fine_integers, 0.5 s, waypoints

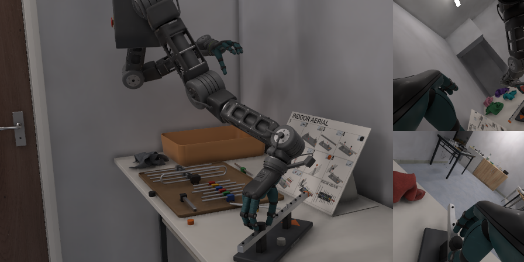R 255 -669 96, -2 -2 -100, -91 -42 2, 35, tips 14 22 124, 24 72 125, 6 72 125, -10 40 66. L 359 121 459, 25 -66 -71, -24 67 -70, 96, tips 15 12 123, 21 -106 124, 4 -106 125, -13 -107 122. Base. Camera -70 -1809 579, 14 97 -20, 99 -15 -4
25488,-66943,9569,26224,-16829,-60,3529,1444,2172,12415,2368,7182,12538,616,7219,12547,-1006,4033,6581,35888,12138,45918,-4867,27426,-11277,9600,1506,1200,12308,2108,-10567,12423,398,-10621,12529,-1253,-10689,12155,0,0,0

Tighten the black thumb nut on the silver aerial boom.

25538,-66911,10073,30671,-5519,-67,3607,1454,2093,12420,2365,7189,12536,612,7243,12544,-1008,4032,6594,35881,12146,45897,-4868,27427,-11279,9600,1503,1198,12309,2112,-10566,12423,398,-10620,12530,-1256,-10691,12154,-1,6,0
